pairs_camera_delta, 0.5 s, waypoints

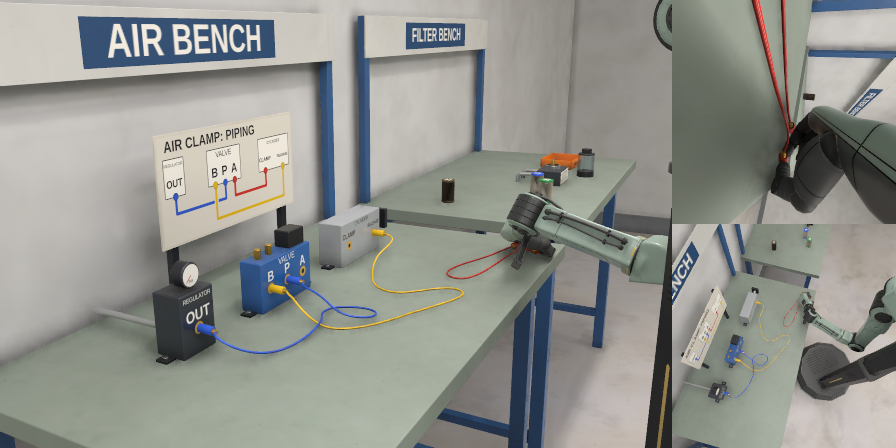R 485 60 1617, 71 43 56, -48 -28 83, 2, tips 23 39 128, 24 68 131, 8 52 83, -13 48 73. Base. Camera 500, -2 -96 -26

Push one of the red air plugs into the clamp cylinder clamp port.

position x=-48 y=-19 z=-16 rotation rx=-0.7 ry=-11.9 rz=-3.4 grip=-2 thumb thumb_x=+0 thumb_y=+4 thumb_z=-1 index index_x=+2 index_y=-7 index_z=-4 middle middle_x=+0 middle_y=+1 middle_z=-6 ring ring_x=+0 ring_y=+2 ring_z=-5 | base forward=+0 left=+0 turn_left=+0.0
